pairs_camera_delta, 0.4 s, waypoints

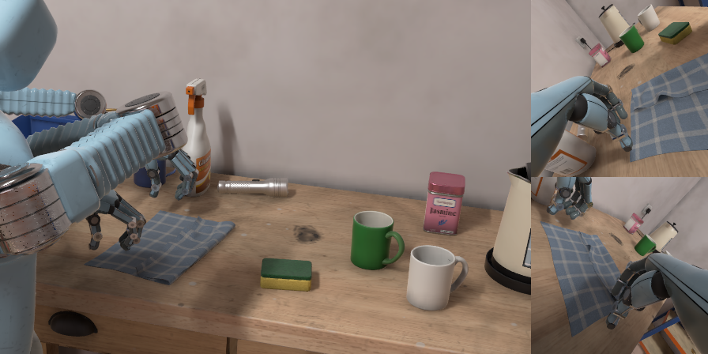R -296 120 1502, -2 92 39, 95 -10 28, 38, tips 16 62 127, 25 117 127, 6 117 127, -11 118 122, -28 120 106. L -215 31 1727, -2 92 38, -100 -3 1, 37, tips 16 -63 128, 24 -116 127, 7 -116 127, -11 -116 123, -28 -119 106. Camera 1643, 5 -92 -38

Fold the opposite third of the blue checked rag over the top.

R: position x=-14 y=-8 z=+0 rotation rx=+0.9 ry=-8.6 rz=-5.1 grip=-1 thumb thumb_x=+0 thumb_y=+0 thumb_z=+0 index index_x=+0 index_y=+0 index_z=+0 middle middle_x=+0 middle_y=+0 middle_z=+0 ring ring_x=+0 ring_y=-1 ring_z=+0 little little_x=+0 little_y=+0 little_z=+0 | L: position x=-13 y=-8 z=+3 rotation rx=-0.3 ry=+8.5 rz=+1.7 grip=+1 thumb thumb_x=+0 thumb_y=+0 thumb_z=+0 index index_x=+0 index_y=+0 index_z=+0 middle middle_x=+0 middle_y=+1 middle_z=+0 ring ring_x=+0 ring_y=+1 ring_z=+0 little little_x=+1 little_y=+1 little_z=+1
